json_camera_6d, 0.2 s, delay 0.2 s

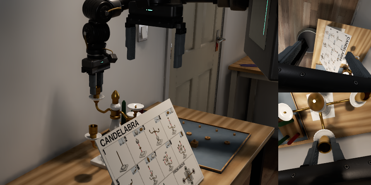R -155 -9 1454, -3 95 31, -49 25 -83, 29. L 32 -76 891, -3 95 30, -83 -19 52, 110. Camera 1507, 3 -95 -31
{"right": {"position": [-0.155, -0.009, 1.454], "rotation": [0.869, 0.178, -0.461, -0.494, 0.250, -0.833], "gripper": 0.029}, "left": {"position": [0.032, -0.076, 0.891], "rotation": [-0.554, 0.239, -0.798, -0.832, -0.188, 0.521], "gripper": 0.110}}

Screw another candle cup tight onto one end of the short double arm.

{"right": {"position": [-0.154, -0.009, 1.455], "rotation": [0.873, 0.176, -0.454, -0.486, 0.252, -0.837], "gripper": 0.044}, "left": {"position": [0.033, -0.077, 0.891], "rotation": [-0.554, 0.238, -0.798, -0.832, -0.189, 0.521], "gripper": 0.110}}
